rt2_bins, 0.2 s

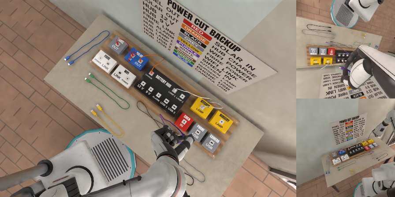R 636 -41 489, 83 7 -56, -55 32 -77, 0, tips 24 53 155, 26 79 157, 9 64 90, -14 61 80, -31 59 73. Base. Camera 529 49 1277, 7 13 -99, 86 -51 0

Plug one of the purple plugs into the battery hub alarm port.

0 128 137 155 134 112 131 255 128 128 128 128 128 128 128 127 129 128 128 128 128 128 128 128 128 128
